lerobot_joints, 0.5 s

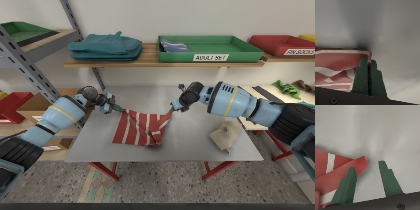R joints 104 30 -89 83 74 -59 -150, 624 -103 817, 29 28 -91, 45 -88 -13, 38. L joints 80 36 -48 67 83 -70 -78, 648 237 795, 23 -53 -82, 97 1 26, 3. Torso joints 394. Base. Head 0 46. Camera 199 0 1299, 70 0 -72, 0 -100 0
{"right_j1.pos": 103.7, "right_j2.pos": 29.6, "right_j3.pos": -88.9, "right_j4.pos": 83.2, "right_j5.pos": 73.7, "right_j6.pos": -59.2, "right_j7.pos": -149.9, "right_grip.pos": 34, "left_j1.pos": 80.0, "left_j2.pos": 35.5, "left_j3.pos": -48.2, "left_j4.pos": 67.4, "left_j5.pos": 82.5, "left_j6.pos": -69.5, "left_j7.pos": -78.2, "left_grip.pos": 2, "t1.pos": 394.4, "forward.pos": 0.0, "left.pos": 0.0, "turn_left.pos": 0.0, "pan.pos": 0.1, "tilt.pos": 45.8}

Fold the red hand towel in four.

{"right_j1.pos": 103.8, "right_j2.pos": 28.8, "right_j3.pos": -89.3, "right_j4.pos": 81.7, "right_j5.pos": 74.2, "right_j6.pos": -58.6, "right_j7.pos": -157.5, "right_grip.pos": 34, "left_j1.pos": 80.0, "left_j2.pos": 35.5, "left_j3.pos": -48.2, "left_j4.pos": 67.2, "left_j5.pos": 82.6, "left_j6.pos": -69.6, "left_j7.pos": -78.3, "left_grip.pos": 2, "t1.pos": 394.4, "forward.pos": 0.0, "left.pos": -0.1, "turn_left.pos": 0.0, "pan.pos": 0.1, "tilt.pos": 45.8}
